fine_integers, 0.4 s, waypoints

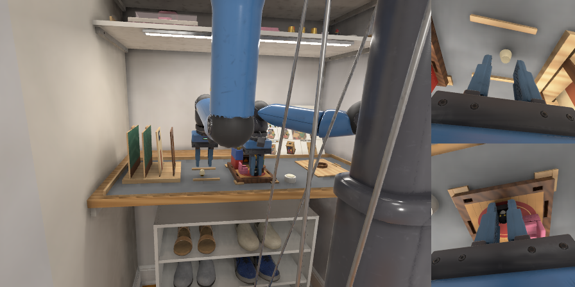R 386 47 43, 0 0 -100, 1 100 0, 17. L 442 236 65, 18 1 -98, 1 100 1, 36. Base. Camera -384 322 328, 96 -15 -22, -15 -99 2
38602,4740,4253,-208,-31415,75,1673,44245,23591,6480,98,29623,132,3554,0,0,0

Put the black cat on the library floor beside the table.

38613,4748,4221,-205,-31421,75,2673,44256,23597,6470,98,29625,131,3554,-13,-5,-3
